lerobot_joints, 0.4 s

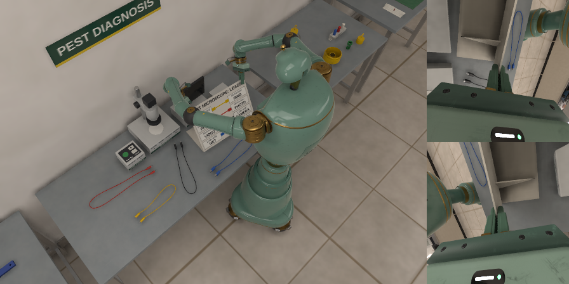R joints 84 28 -102 71 151 -98 -14, 440 -130 248, -46 31 -83, 86 -9 -50, 3. L joints 78 28 -90 50 153 -127 -25, 479 242 248, -51 -21 -84, -86 9 50, 3. Torso joints 478. Base. Camera -465 962 1854, 38 -36 -85, -68 -73 0
{"right_j1.pos": 83.7, "right_j2.pos": 28.3, "right_j3.pos": -102.4, "right_j4.pos": 71.3, "right_j5.pos": 151.0, "right_j6.pos": -97.8, "right_j7.pos": -13.8, "right_grip.pos": 2, "left_j1.pos": 78.1, "left_j2.pos": 28.2, "left_j3.pos": -89.8, "left_j4.pos": 49.8, "left_j5.pos": 152.5, "left_j6.pos": -126.7, "left_j7.pos": -25.1, "left_grip.pos": 3, "t1.pos": 478.1, "forward.pos": 0.0, "left.pos": 0.0, "turn_left.pos": 0.0}

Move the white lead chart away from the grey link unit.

{"right_j1.pos": 86.6, "right_j2.pos": 30.9, "right_j3.pos": -102.2, "right_j4.pos": 77.3, "right_j5.pos": 152.0, "right_j6.pos": -98.2, "right_j7.pos": -10.0, "right_grip.pos": 0, "left_j1.pos": 80.7, "left_j2.pos": 32.1, "left_j3.pos": -90.4, "left_j4.pos": 57.7, "left_j5.pos": 155.4, "left_j6.pos": -127.6, "left_j7.pos": -20.1, "left_grip.pos": 0, "t1.pos": 478.2, "forward.pos": 0.0, "left.pos": -0.1, "turn_left.pos": 0.0}
